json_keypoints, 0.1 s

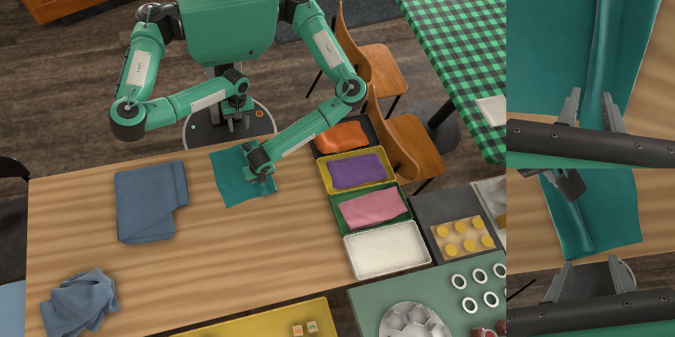R 383 -34 164, 25 0 -97, 0 -100 0, 50. L 558 -1 35, -6 3 -100, -11 99 4, 30. Base. Camera 1044 -190 1293, -39 13 -91, 25 97 3
{"right": {"points": [352.5, -33.1, 280.2, 383.0, 1.3, 164.0, 382.7, -68.4, 164.2]}, "left": {"points": [565.2, -4.7, 154.7, 555.4, 24.1, 36.0, 560.9, -25.3, 33.9]}, "base": [0.0, 0.0, 0.000]}

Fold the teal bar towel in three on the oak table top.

{"right": {"points": [352.4, -33.2, 280.2, 382.9, 1.3, 164.0, 382.6, -68.4, 164.2]}, "left": {"points": [565.0, -5.7, 150.8, 555.3, 23.1, 32.0, 560.8, -26.3, 30.0]}}
